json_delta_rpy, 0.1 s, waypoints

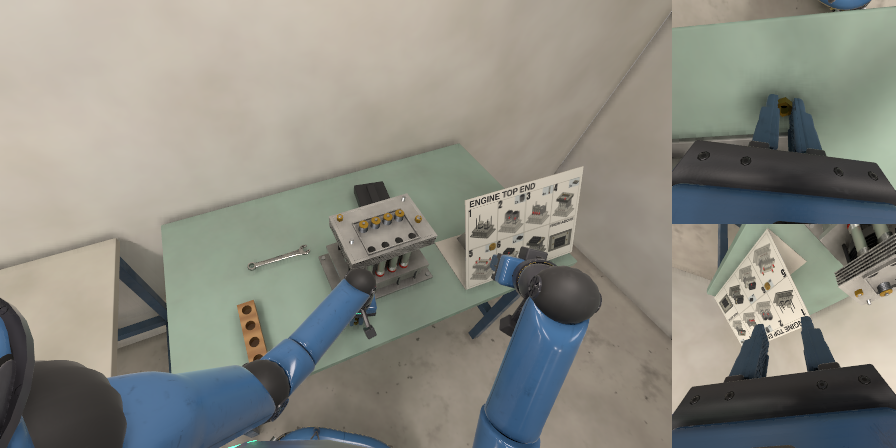R 489 -275 367, 66 -9 -74, 14 99 0, 40. L 465 15 17, 0 0 -100, -28 96 0, 16. Base. Camera 105 12 924, 61 10 -79, 17 -99 0

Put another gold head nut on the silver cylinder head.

{"right": {"position": {"x": 0.7, "y": 0.4, "z": -0.6}, "rotation": {"roll": 0.0, "pitch": 0.2, "yaw": -0.2}}, "left": {"position": {"x": 0.0, "y": 0.0, "z": 34.0}, "rotation": {"roll": 0.0, "pitch": -0.1, "yaw": 0.0}, "grip": 0.00}, "base": {"forward": -0.1, "left": -0.2, "turn_left": 0.0}}
